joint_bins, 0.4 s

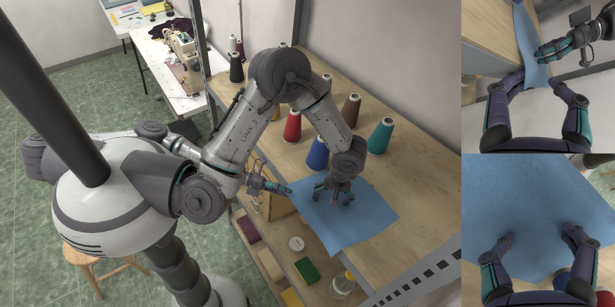R joints 137 16 -58 116 -131 38 -6, 181 -420 12, 0 1 -100, 2 100 1, 56, tips 0 -35 96, 8 33 97, -8 33 97. L joints 62 -22 73 72 119 -11 -78, 179 -315 11, -4 -99 -10, -46 -7 89, 24, tips 0 18 96, 8 -17 97, -8 -17 97. Torso joints 640. Camera -204 -333 613, 59 25 -77, 30 -95 -8

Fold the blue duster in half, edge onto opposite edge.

128 128 128 128 128 128 128 173 128 129 128 128 128 128 128 129 128 118 129 136 124 119 136 134 27 128 123 128 128 132 128 128 132 128 128
